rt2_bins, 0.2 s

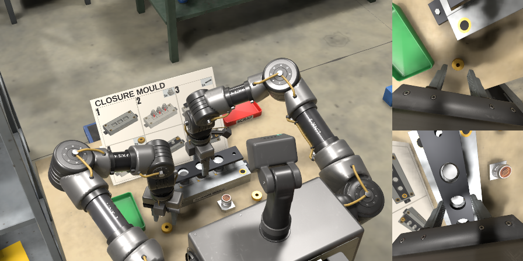R 537 -52 955, 0 0 -100, -100 4 0, 58. L 421 127 922, 0 0 -100, -64 -77 0, 46. Base. Camera -491 430 2299, 63 -29 -72, -44 -90 -3

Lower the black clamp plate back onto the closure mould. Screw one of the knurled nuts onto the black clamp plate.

0 128 127 126 128 128 128 144 128 128 128 128 128 128 147 128 128 128
